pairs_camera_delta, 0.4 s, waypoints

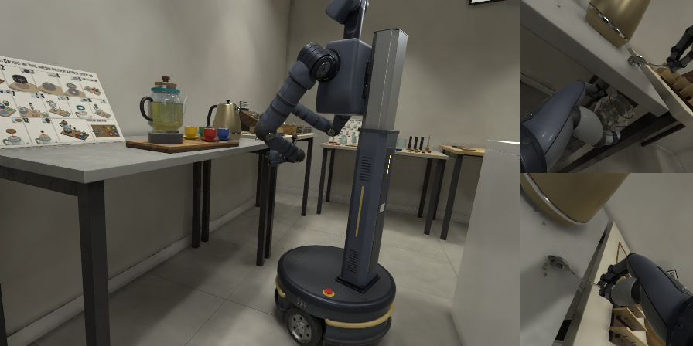R 28 -272 1754, -8 82 56, -91 -30 30, 0, tips 14 42 125, 24 53 125, 6 54 125, -10 43 56, -22 42 51. L 85 -97 1648, -3 7 100, 100 6 2, 56, tips 15 -11 125, 24 -82 125, 7 -83 126, -10 -43 56, -22 -41 51. Base. Camera 931, 7 -98 -19

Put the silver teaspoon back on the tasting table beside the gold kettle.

R: position x=+20 y=+8 z=-7 rotation rx=-4.2 ry=-1.4 rz=-1.6 thumb thumb_x=+3 thumb_y=+15 thumb_z=-5 index index_x=-3 index_y=-8 index_z=-3 middle middle_x=-1 middle_y=-8 middle_z=-4 ring ring_x=+0 ring_y=+0 ring_z=+0 little little_x=+0 little_y=+0 little_z=+0 | L: position x=+0 y=+0 z=+0 grip=-15 thumb thumb_x=+3 thumb_y=-24 thumb_z=-3 index index_x=-1 index_y=+12 index_z=-1 middle middle_x=+0 middle_y=+14 middle_z=-3 ring ring_x=+0 ring_y=+1 ring_z=+0 little little_x=+0 little_y=+0 little_z=+0 | base forward=+0 left=+0 turn_left=+0.0
